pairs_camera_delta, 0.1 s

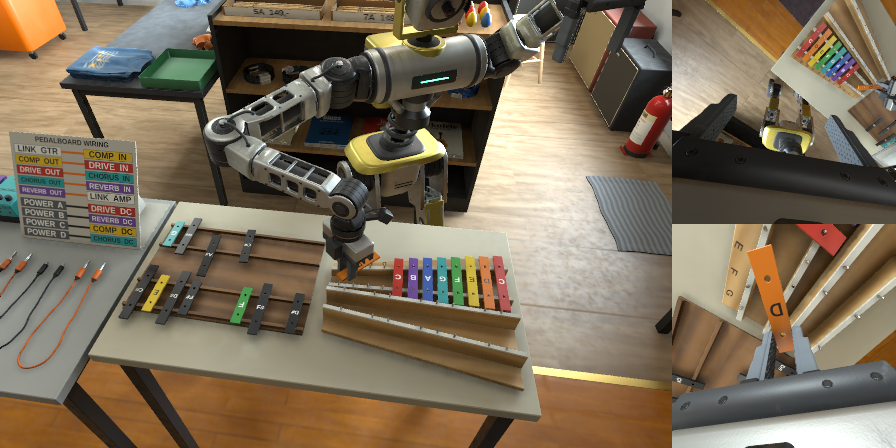R 24 101 951, 0 71 70, 61 56 -56, 21. L 438 -304 754, 0 71 70, -94 24 -24, 110. Base. Camera 852, 0 -71 -70

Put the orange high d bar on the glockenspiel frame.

R: position x=+19 y=-1 z=+1 rotation rx=+0.0 ry=-12.1 rz=-11.9 grip=-21 | L: position x=+0 y=+0 z=+0 | base forward=+0 left=+0 turn_left=+0.0
